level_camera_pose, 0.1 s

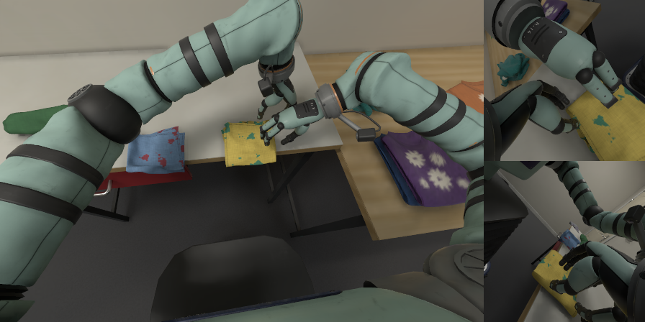R 90 343 218, -25 97 -3, -96 -25 -13, 30, tips 12 18 104, 18 61 105, 4 61 105. L 77 344 287, -37 93 -5, -92 -37 -13, 30, tips 12 -18 104, 18 -61 105, 3 -61 105. Base. Head -8 50. Camera 1243, 3 90 44, 100 -3 0
R522586305475597497404475487030t500500500i500500500m500500500 L519586322463593495408463487030t500500500i500500500m500500500 B500500500 E500500

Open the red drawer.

R523582306481598498403481487033t500498500i500502500m500502500 L519582323472596497405472487034t500502500i500499500m500497500
